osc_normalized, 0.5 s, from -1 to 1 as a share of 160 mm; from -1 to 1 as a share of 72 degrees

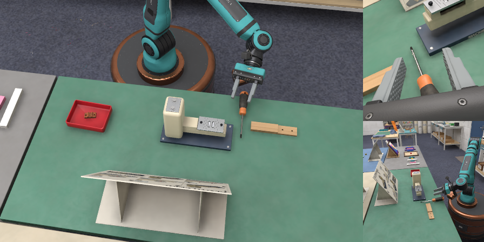R 594 423 82, 91 -21 -36, -25 -96 -7, 51. Camera 1518 351 1295, -54 -9 -83, -14 99 -2

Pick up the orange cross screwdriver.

[-0.134, 0.058, -0.163, -0.067, -0.170, 0.146, 0.01]
